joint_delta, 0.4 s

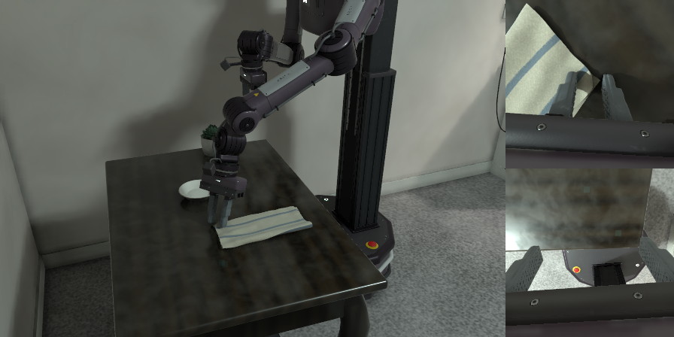R joints 8 -7 -45 102 2 -112 44, 369 67 175, 0 0 -100, 0 -100 0, 110. L joints 52 40 -72 44 -46 -24 118, 606 439 20, 27 21 -94, 62 -78 0, 28. Torso joints 737. Camera 860 1414 680, -30 -84 -45, -94 35 -1

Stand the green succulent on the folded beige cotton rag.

R500500499500500500501500 L529473475483485499524500
